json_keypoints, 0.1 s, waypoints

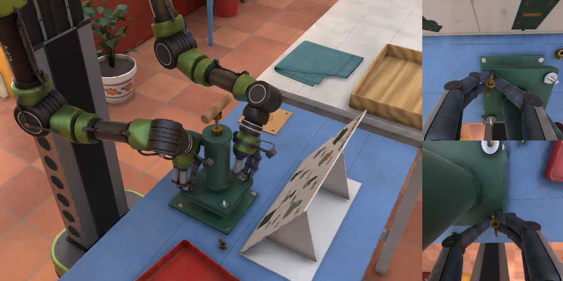R 420 -56 862, 0 5 -100, 3 -100 -5, 7, tips 0 -12 145, 12 11 146, -12 14 147. L 536 54 861, 0 0 -100, -10 -100 0, 7, tips 0 12 145, 12 -11 146, -12 -14 146. Base. Camera 953 -737 1737, -43 64 -64, 84 55 -1
{"right": {"points": [420.1, -61.9, 981.8, 419.9, -42.2, 862.6, 420.8, -69.5, 861.3], "thumb": [0.0, -12.1, 144.7], "index": [11.5, 10.9, 146.2], "middle": [-11.5, 13.7, 146.8]}, "left": {"points": [536.4, 54.3, 981.4, 534.8, 40.6, 861.4, 537.4, 67.8, 861.4], "thumb": [0.0, 11.7, 144.9], "index": [11.5, -11.2, 146.2], "middle": [-11.5, -14.4, 146.3]}, "base": [0.0, 0.0, 0.000]}

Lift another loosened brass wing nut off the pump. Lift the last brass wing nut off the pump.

{"right": {"points": [420.6, -62.1, 991.8, 420.1, -45.8, 872.5, 420.7, -65.8, 871.4], "thumb": [0.0, -4.5, 141.6], "index": [11.5, 6.2, 144.6], "middle": [-11.5, 4.7, 143.8]}, "left": {"points": [536.3, 54.3, 991.4, 535.2, 44.3, 871.4, 537.1, 64.2, 871.4], "thumb": [0.0, 3.5, 141.9], "index": [11.5, -5.4, 144.3], "middle": [-11.5, -8.5, 144.5]}, "base": [-0.4, 0.0, 0.000]}
